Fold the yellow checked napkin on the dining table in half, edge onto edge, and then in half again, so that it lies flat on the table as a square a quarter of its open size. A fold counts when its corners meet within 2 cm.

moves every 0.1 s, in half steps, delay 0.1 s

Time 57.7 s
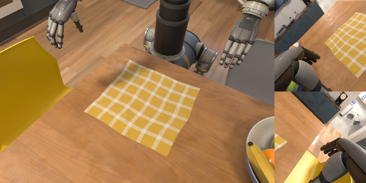C549 R451601391500600500446500416081t513490603i518589604m503590605r489590602l476588586e419534474 L572602377500600500554500584080t513510603i518411604m503411605r489410602l476412586e635589448

hold
R510500500500496500500t500503501i500497501m500496500r500496500l500497501 L489500494500502500500t500497501i500503501m500504500r500504500l500503501
R526502501500492500500t500507501i500493501m500493500r500493500l500495503 L472502486500508500500t500493501i500507501m500507500r500507500l500505503
R551506502500486500500t500510501i500490501m500490500r500490500l500493504 L450504474500516500500t500490501i500510501m500510500r500510500l500507504
R573508504500478500500t500511500i500489500m500489500r500489500l500494503 L426506461500522500500t500489500i500511500m500511500r500511500l500506503
R585508505500474500500t500511500i500490500m500489500r500489500l501493503 L413506454500526500500t500489500i500510500m500511500r500511500l500507503
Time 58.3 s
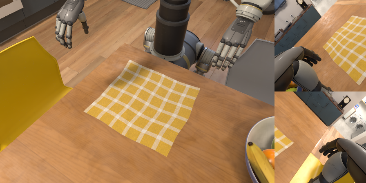C549 R459601392500600500453500412071t513498605i518580606m503581605r490581602l476582589e420534472 L564602373500600500560500580070t513502605i518420606m503419605r489418602l476418589e633590441

R589508504500472500500t500511500i500489500m500489500r500489500l501493502 L409506453500528500500t500489500i500510500m500511500r500511500l500507502
R589508504500470500500t500507500i500490500m500489500r500489500l500491502 L409506453500530500500t500494500i500510500m500511500r500511500l500509502e442508415
R589508506500468500500t500511500i500496500m500498500r500495500l500492501 L408508453500532502500t500489500i500505500m500502500r500505500l500508501
R589510506500466500500t500501500m500499500r500499500l500498500 L407508455500534502500t500499500i500500499m500501500r500501500l500502500
R589510506500466498500t500502500i500498500m500498500r500499500l500498500 L409508453500536502500t500497500i500501500m500502500r500501500l500503500
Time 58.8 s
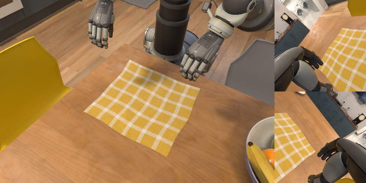C549 R482603393500600500479500402043t513512605i518567605m503568605r490567602l477570592e425537463 L540604360500600500580499560043t513488605i518433605m503432605r490433602l477430592e619591417

R585510503500464500500t500506499i500495499r500498500l500497500 L413506454500536502500t500494499i500505499r500502500l500503500
R583510504500464500500t501520496i500488498m500494499 L415508456500536500500t501480496i500512499m500506499
R576510505500464500500t500501500i500499500m500498500l500498500 L420508459500536500500t500499500i500501500m500502500
R571508504500464498500 L426508463500538502500
R565508503500464498500e525492468 L433506466500538502500i500495501
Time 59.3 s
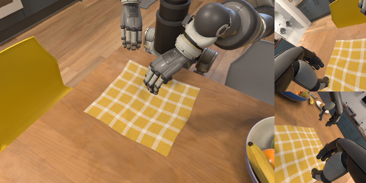C549 R506606394500600500515500401033t513519604i518563605m503564605r490566602l477567592e434540451 L516607348500600501596499527032t513481604i518437605m503436605r490434602l477433592e596588397

R559508502500462500500e525490468 L441506470500536502500
R553508502500462500500i500501500e524492474 L446508473500536500500
R548506504500464500500e521492478 L450508476498536500500
R540506502500464500500e521486478 L455506479498538500500
R536508501500464500500e518484479 L465508481500538500500
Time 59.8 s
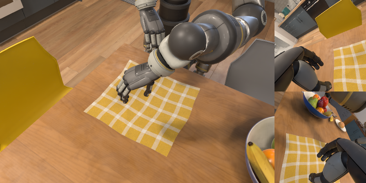C549 R519608394500600500545500411038t513514604i518565605m503565605r490566602l477567592e439538445 L502608342500600500600500497038t513486604i518435605m503435605r490434602l477433592e583582390

R531508500500464498500e518478481 L471506484500536502500
R524508503500462498500 L474506489500536502500
R518506502500466500500 L481506492500534500500
R512506500500470500500 L487506493500532500500
R508506500500474500500 L495504495500526500500
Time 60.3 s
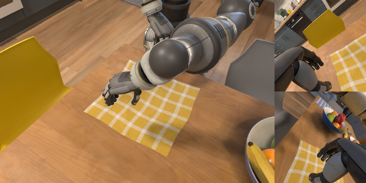C549 R526610395500600500573500432039t513514604i518565605m503565605r490566602l477567592e445530439 L495610338500600500592500461038t513486604i518435605m503435605r490434602l477433592e567573384

R502504500500478500500 L498502498500522500500
R500500500500486500500 L498502500500514500500
hold
hold
hold
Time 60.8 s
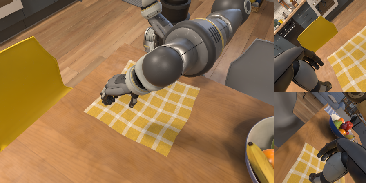C549 R526611394500600500580500440039t513514604i518565605m503565605r490566602l477567592e447525437 L495611338500600500588500452038t513486604i518435605m503435605r490434602l477433592e564570382

R502508500e496512497 L502508500e500512500
R502524500502500498500e485540495 L502528500500500498500e498536498
R500542500e473572491 L500548500e501562494
R498554500502500498500e468590487 L498560498502500498500e504574491
R498554500e470594486 L500560500e508574489
R500546502e473586484 L502548500e511570488
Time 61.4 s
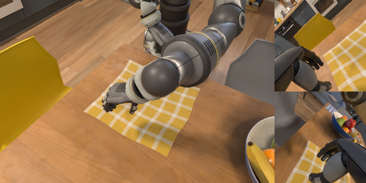C549 R526621395501600502580500440039t513514604i518565605m503565605r490566602l477567592e442543434 L495622338501600502588500452038t513486604i518435605m503435605r490434602l477433592e565585381

R502540500500500500500e475580483 L500540500500500500500e511566486
R500540498e475582483 L498540500e511566484
R500540500e475582481 L500538500e513566484
R500534500e477580481 L500528500e514562482
R498520498498500502500e478572479 L500514498498500502500e515556478
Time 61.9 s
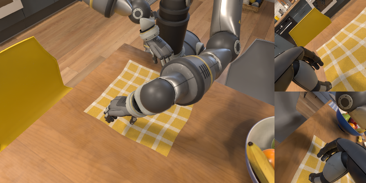C549 R527632395501600502580500440039t513514604i518565605m503565605r490566602l477567592e435565429 L495633338501600502588500452038t513486604i518435605m503435605r490434602l477433592e568603377

R498506498495500503500e486546489 L498498498e512530482
Re496516497 L498492500498500502500
hold
hold
hold
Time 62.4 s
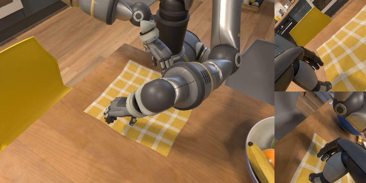C549 R526633395500600499580500440039t513514604i518565605m503565605r490566602l477567592e433571428 L495632338500600499588500452038t513486604i518435605m503435605r490434602l477433592e569606375

R502524498 L502528498
R509542498502500500500 L506544501
R509548498 L506552501502500500500
R505542495 L502544498
R502530498 L502530500
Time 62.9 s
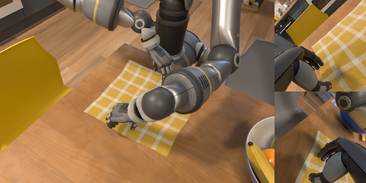C549 R527640394500600501580501440039t513514604i518565605m503565605r490566602l477567592e435575428 L496640338500600500588500452038t513486604i518435605m503435605r490434602l477433592e570608376

R502518500 L500518500
R500508500 L500510498
Lm500499500
Rm500501500
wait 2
Rm500501501 L500508500t499500500
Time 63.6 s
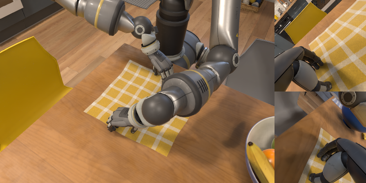C549 R528644394500600500580500440038t512514604i517565605m503564605r490566602l477567592e436578428 L496644338500600500588500452038t513486604i518435605m504435605r490434602l477433592e570609377

L500506500
Ri500501500m500502501 L500504500
hold
R498504502
Rt500502500i500499500m500499500r500498500l500499500 L502502498t499499500i500502500m500501501r500502500l500501500
Rt500505500i500496500m500496500r500495500l500496500 Lt500495500i500505500m500504500r500505500l500505500
Rr500495500 Lm500505500
Rt500505500i500495500m500495500r500495500l500496500 L500504500t500495500i500505500m500505500r500505500l500505500
R500504500t500504500i500496500m500496500r500495500l500496500 Lt500496500i500505500m500505500r500505500l500505500
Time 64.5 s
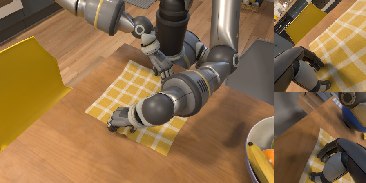C549 R528644394500600500580500440033t512517604i517562605m503561605r490561602l477564592e436578428 L496644338500600501588500452031t513483604i518440605m504439605r490438602l477437592e570609377

Rt500504500i500496500m500496500r500495500l500496500 Lt500496500i500505500m500505500r500505500l500505500
Rt500504500i500496500m500496500r500495500l500495500 Lt500496500i500506500m500505500r500505500l500505500
Rt500505500i500496500m500496500r500495500l500495500 L500506498t500496500i500506500m500505500r500505500l500505500
Rt501505500i500496500m500496500r500495500l500495500 Lt500496500i500506500m500505500r500505500l500505500
Rt501506500i500496500m500496500r500495500l500495500 L502504498t499495500i500506500m500505500r500505500l500505500
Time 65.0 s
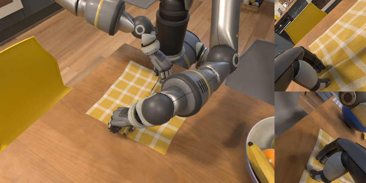C549 R528644394500600500580500440023t512521605i517556605m503556605r490554602l477557592e436578428 L496644338500600501588500452019t513479605i518447606m504446605r490446602l477444592e570609377

R500506500t501506500i500495500m500495500r500495500l500494500 Lt499495500i500506500m500505500r500505500l500505500
Rt500506500i500495500m500495500r500495500l500494500 L500504500t499495500i500506500m500505500r500505500l500505500
Rt500507499i500495500m500495500r500494500l500494500 Lt500495500i500506500m500505500r500505500l500506500
R498504500t500508499i500495500m500495500r500494500l500494500 Lt500495500i500507499m500505500r500505500l500506500
Rt501508499i500495500m500495500r500494500l501494500 Lt500494500i500507498m500505500r500505500l500506500
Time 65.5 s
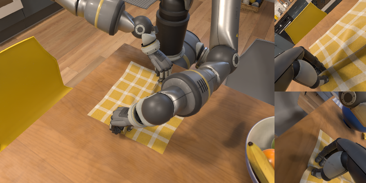C549 R528644394500600501580501440011t512525605i517550605m503549605r490546603l476549592e436578428 L496644338500600501588500452005t513472605i518455606m504454605r490453602l477452592e570609377

Ri500495500m500495500r500494500l501494500 Lt500494500i500506498m500505500r500506500l500506500
R500504500t500505500i500495500m500495500r500495500l501494500 Lt499494500m500505500r500506500l500505500
Rt500504500i500495499m500495500 Lt499497499i500503499
R498506500t500505500i500494499m500495500 Lt500490497i499504499m500502499
Rt500507500m500495500 Lt501484494i499508497m500504498
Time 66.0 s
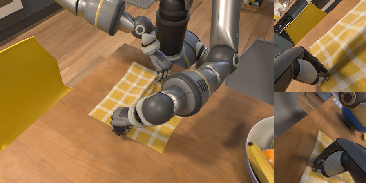C549 R528644394500600500580500440000t512531605i517544606m503542606r489539603l477540592e436578428 L496643338500600500588500452000t513470606i518458605m504459606r489461603l477460592e570609377

Rt500502499i500494498m500499499 Lt501480492i498510496m500504497
Rt501510497i500495498m501496498
Rt502516494i499492497m501494497 Lt501481493
R498506500t502521492i499490496m501492497
hold
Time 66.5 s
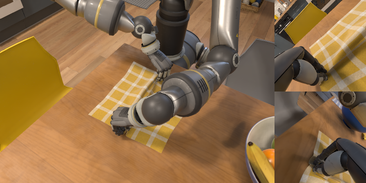C549 R528643394500600500580500440000t512532606i518542606m503541606r489538603l477540592e436578428 L496644338500600501588500452000t512469605i517458605m503460605r490461602l477460592e570609377

L500506498
R498506502
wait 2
R498490500500500498500 L500490498498502498500
R498472500499502496500 L502472498
R505442495497502493500 L505442495497500495500
R511422494498500491500 L511420496495500493500
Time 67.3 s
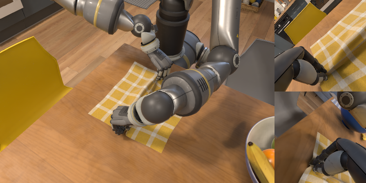C549 R528641394501600500580499440000t512532605i519541605m503541607r489538603l477540592e435577428 L496641338501600500587499451000t512468605i517458605m503460605r490461602l477460592e570609376

R516412489496500491500 L518410493494500491500
R519416487496500491500 L522416490496500489500
R521424488496500491500 L521424488496500489500
R518434489496500491500 L518434489496500491500e506462471
R512448492494500489500 L514448493494500489500e512460470
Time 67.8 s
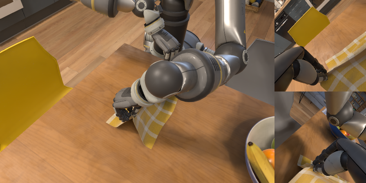C549 R533618390510599495579489440000t512532605i519541605m503541607r489538603l477540592e434565425 L501618335510599495587489452000t512468605i517458605m503460605r490461602l477460592e572599368

R507462495494500489500 L507462495494500489500e511460474
R500480498495500493500 L502480498e505476485
Le501490494
R502500500
hold
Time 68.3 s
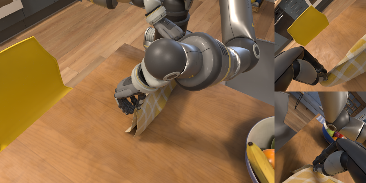C549 R534611390516598492578482440000t512532605i519541605m503541607r489538603l477540592e432564426 L503610334516598491586482452000t512468605i517458605m503460605r490461602l477460592e573593364

hold
hold
hold
hold
R486506507499500496500 L486506507499500496500
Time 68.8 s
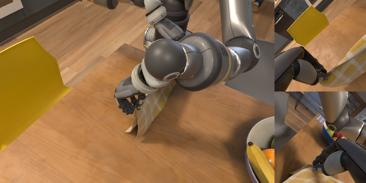C549 R534611389516598492578482440000t512532605i519541605m503541607r489538603l477540592e433564426 L503611334516598491586482452000t512468605i517458605m503460605r490461602l477460592e573593364

R470510516497500493500 L468510516495500493500
R452520527494500491500 L450520527494500491500
R442528533494500489500 L440528533494500491500
R438536534494500489500 L438536534494500489500
R438542532494500489500 L440540535492500488500
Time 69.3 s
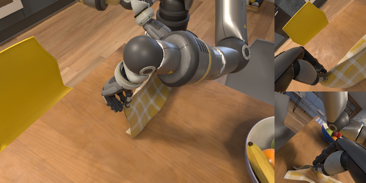C549 R524615395523596488577474441000t512532605i519541605m503541607r489538603l477540592e420571442 L492615340523597487584474453000t512468605i517458605m503460605r490462602l477460592e563595366

R443546531494500489500 L442544533492500488500
R445548532494500489500 L445546532494500489500
R445550530494500489500 L445550530494500489500
R447552530494500489500 L445552530494500491500
R447554528494500489500 L447552528494500491500
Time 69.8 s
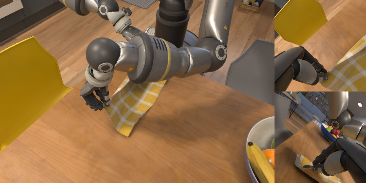C549 R509628404533593482573463443000t512533605i519541605m503541607r489538603l477540592e411576464 L478628348533592482581462455000t512468605i517458605m503460605r490462602l477460592e550597370

R449554529494500489500 L449552529492500488500
R454548525494500489500 L454548525492500488500
R461540521494500491500 L461540523494500491500
R470530516495500493500 L470532516495500493500
R479524512497500493500 L477524512497500493500
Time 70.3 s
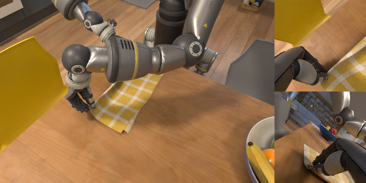C549 R498639410541588477570453445000t512533605i519541605m503541607r489538603l477540592e409575474 L467639354542588477577452457000t512468605i517458605m503460605r490462602l477460592e539597374

R487514505 L488512508
hold
hold
hold
R500498500 L498500500
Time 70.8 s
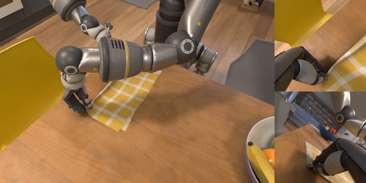C549 R496642411544587476568450446000t512533605i519541605m503541607r489538603l477540592e408575475 L464642356544586476575450458000t512468605i517458605m503460605r490462602l477460592e535597376

R500498500502500502500t502516495i498494498m501495497r500501500l500501500 L496500499501500504500t502485495i500508497m501502499r500499500l500499500
R493498503507500514500t501507498i498500499m500501498r500505500l499506500 L491500502507500514500t501494498i501498500m500496500r500493500l500494500
R489500506513500525500t501497499i499507500m500509500r500508500l499511500 L489500506513500525500t500503499i501493500m500490500r500490500l500487500
R486500507516498530500t501492499i499510500m500512500r499516501l499512500 L486502507516500532500t500508499i500489500m500488500r500486500l500486500
R484502509518498532500t502488499i499515499m500513499r500511500l500512500 L484504509518500532500t500510499i500485499m500487500l500491500
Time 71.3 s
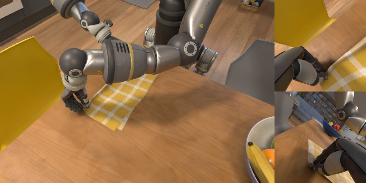C549 R494642412533593482573463443000t512533605i518544606m503546606r489544602l476547592e408572474 L461642357533593481581462455001t512468604i518455606m503454605r490454602l477452592e537599377

R482504511518500532500t501490500i500511499m500507499r500507499l500507500 L482504511518500532500t500507500i500491499m500493500r500493500l500494500
R482504511516502530500t500499500i500501500m500498499r501499499l501500500 L484502509516498530500t500500501i500499500m500500501r500499500l500499500
R487488505513508519500t499500500i500499500m500499500r500502500l501501500 L491490506510490520500t500501500i501500500m500499500r500497500l500497500
R492472498507516507500t499498500i500502501m500503500r500505500l500504500 L499472504504482509500t500505500i500496500m500496500r500494500l500494500
R493458493504526503500t500493500i500507500m500508500r500509500l500508500e495500525 L511458506499472504500t500509500i500492500m500491500r500491500l500491500
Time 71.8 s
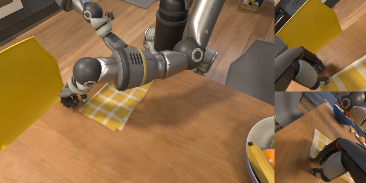C549 R489641415511599495577488437016t513525604i518553605m503553605r490553602l477554592e407564467 L457641360510599495589489456017t512475604i518445605m503446605r489445602l477444592e543605379

R491454486502532502500t500490500i500510500m500511500r500509500l500511500 L524452511499466504500t500510500i500491500m500490500r500490500l500490500
R489454475502534502500t500491500i500508500r500509500l500509500 L538456512499462504500
R488460469504534501500 L546462513499462504500
R487466463504534501500r500503500 L556466515499462504500
R488470459504534503500i500501500 L564470517502464502500
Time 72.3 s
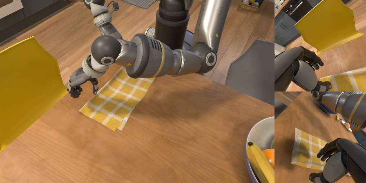C549 R486630409507600495555492417038t512514604i518564605m503565605r489565602l477567592e406564472 L466630363508600497599492487038t512486604i518436605m503435605r489434602l477433592e554609380

R487476454504534503500 L568478518502464502500
R485484452504534503500 L570484518499462504500
R487490453504534503500 L572492519499462504500
R487494453502534502500 L572496517501464504500
R489502455502534502500 L570502516502464502500
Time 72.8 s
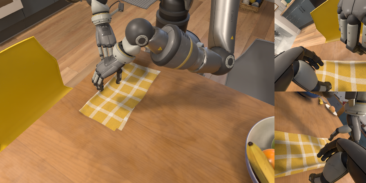C549 R481625396504600496524496403039t512513604i518565605m503565605r489566602l477567592e409567463 L486625368504600499597496524038t512486604i518435605m503435605r489434602l477433592e575617386

R490508459504534503500e517512458 L564508515500464502500
R491514464504534503500 L556514513500462502500
R491518465504532503500 L549518512499464504500
R495522476502530502500 L535522509499468504500
R497524485502526502500 L525524507500472502500
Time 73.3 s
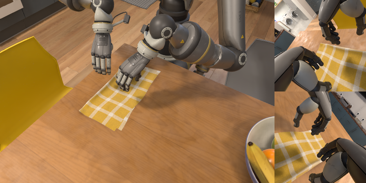C549 R479628387501600499497499400039t512513604i518565605m503565605r489566602l477567592e413570455 L500628371501600500585499552038t512486604i518435605m503435605r489434602l477433592e586621395

R498524491502522500500 L514524503500476502500
R499520494502518500500 L506520501500480502500
L502512500500488500500
R500504500
hold
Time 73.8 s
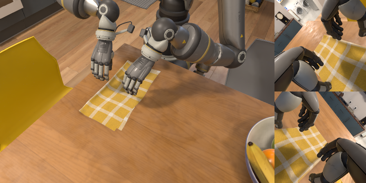C549 R479633385501600500481500402039t512513604i518565605m503565605r489566602l477567592e416575451 L502633372500600500575500566038t512486604i518435605m503435605r489434602l477433592e589624402

hold
R507498507 L500498488500508500500
R513498517 L502496472500516498500
R524498523500498500500 L503494456500524498500
R531498527500496500500 L501494445501530496500
R540498526 L499494443501534496500
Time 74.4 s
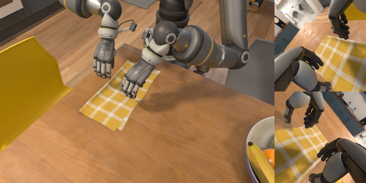C549 R481632388501600500482500402039t512513604i518565605m503565605r489566602l477567592e417576451 L502632366501600500582499558038t512486604i518435605m503435605r489434602l477433592e591621397

R542500523500496500500 L497496444500536498500
R545502519 L496498448500536498500
R544502515500496500500 L495500452501536496500
R545502511 L495502456501534496500
R545504509502496500500 L494502460500534498500
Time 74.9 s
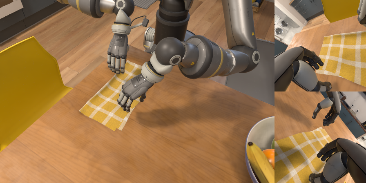C549 R492632394500600500485500401039t512513604i518565605m503565605r489566602l477567592e421580446 L502631352504600500596496528038t512486604i518435605m503435605r489434602l477433592e590613385

R544506505 L495506464500534498500
R540508502500496500500 L496508469501534496500
R538510502 L495512473501534496500
R535512501500496500500 L495512474501536496500
R533514498500496500500 L496514481501536496500
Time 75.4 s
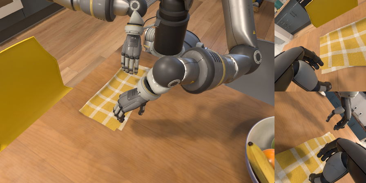C549 R505634395500600500488500401039t512513604i518565605m503565605r489566602l477567592e430585438 L500633342507600498600493494038t512486604i518435605m503435605r489434602l477433592e584606376

R529514498500496500500 L495516483500534498500
R525514497 L496518487500534498500
R521516496500496500500 L496520491501534496500
R517524495 L497526493501524496500
R515528495 L499530496500512498500
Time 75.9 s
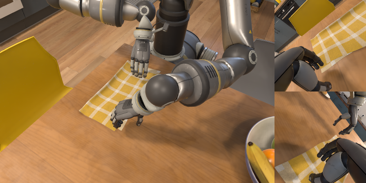C549 R511638394500600500491500400039t512513604i518565605m503565605r489566602l477567592e435588435 L499637339509600497593490465038t512486604i518435605m503435605r489434602l477433592e579604373

R511526496 L501528496500504500500
R505520497 L500522498
L500512500
R500504500
hold
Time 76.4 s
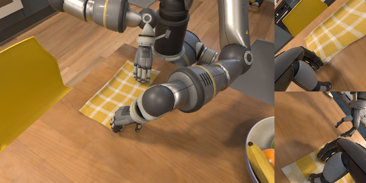C549 R513643393500600500492500400039t512513604i518565605m503565605r489566602l477567592e437591435 L499643338509599496591490460038t512486604i518436605m503435605r489434602l477433592e577605373

Li500499500
hold
L500504500m500500501
R500502500 L500506500
R502502502500498500500 Li499498501
R505502505 Lm501499501
R507502506500496500500
R507502506
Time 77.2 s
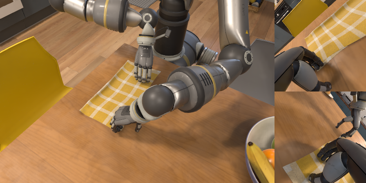C549 R514644394500600500494500400039t512513604i517565605m503565605r489566602l477567592e438591435 L499643338509600496591490460038t512486604i517436606m504436605r489434602l477433592e577605373

R507502506502496500500
R507502507502496500500 Li500497500m500498501
R507502507500496500500
R505502505500496500500
R504502503i501499500m501500500
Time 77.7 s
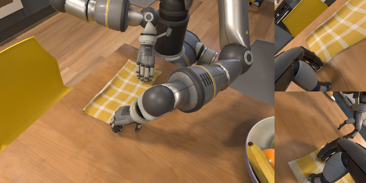C549 R516644396500600500496500400040t512513604i517566605m503565605r489566602l477567592e438591435 L499643338509600496591491460038t512486604i517435605m504436605r489434602l477433592e577605373

R502502502
R502502502i501498500 Lm499498500
Ri500498500
Lm499497500
hold
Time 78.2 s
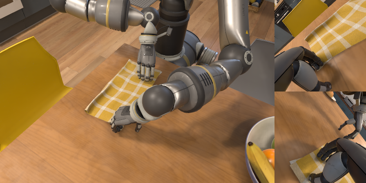C549 R516644396500600500497500400039t512513604i518565605m504565605r489566602l477567592e438591434 L499643338509600496591490460039t512486604i517435605m503434605r489434602l477433592e577605373

Rm499500500 Lm500498501
Li501497500
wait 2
L502506500
Li500499500
R500500500 L502504500i500499501m500499501
R498486502i499498500m500499500 L502490500
R494468501 L502470502498496498500
R489462502500502500500i500501500 L502460502498484502500i499501500m500501500
R487466504500504500500 L503464505499470504500
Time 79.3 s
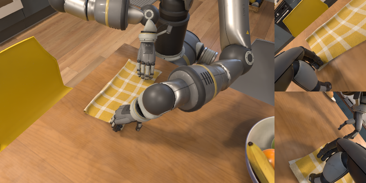C549 R516641396500600500497500400038t512513604i517563605m503565605r489566602l477567592e437590434 L499640338510599496592490461041t512486604i518433606m503433606r489434602l477433592e578604373

R481474502500506500500m500501500 L504472509501464504500i500502499
R475478501 L504474511500464502500m500501499
R471482502502504500500 L507478518500464502500
R467484502500506500500 L508482522499462504500
R462488498500506500500 L511488527499462504500
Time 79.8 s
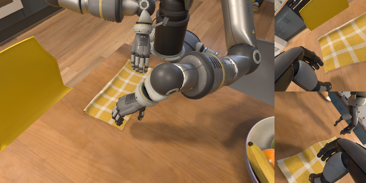C549 R510633397500600500493500400039t512513604i518565605m503565605r489566602l477567592e433586435 L500632341508600498599492491039t512486604i518435605m503435605r489434602l477433592e584606375

R458490498500504500500 L510490531499464504500
R454494495500504500500 L511494537500464502500
R453498492500506500500 L512498543500464502500
R451500488502506500500 L512504549499464504500
R448502483502506500500 L512506553499464504500
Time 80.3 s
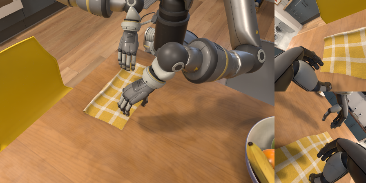C549 R499631396500600500489500401039t512513604i518565605m503565605r489566602l477567592e425581442 L503630350505600499597495525039t512486604i518435605m503435605r489434602l477433592e592610382

R449504478500504500500 L511506557499464504500
R450506476500504500500 L508508561499464504500
R458506475500504500500 L507512558500468502500
R467506473500504500500 L503512554502472502500
R475506474500504500500 L499510547500476502500
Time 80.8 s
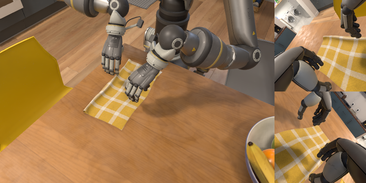C549 R486632391500600501484501401039t512513604i518565605m503565605r489566602l477567592e418577449 L506632365502600499584499554039t512486604i518435605m503435605r489434602l477433592e596617394

R480504478 L498508538500480502500
R488502487 L499504524500488500500
hold
R500502498
hold
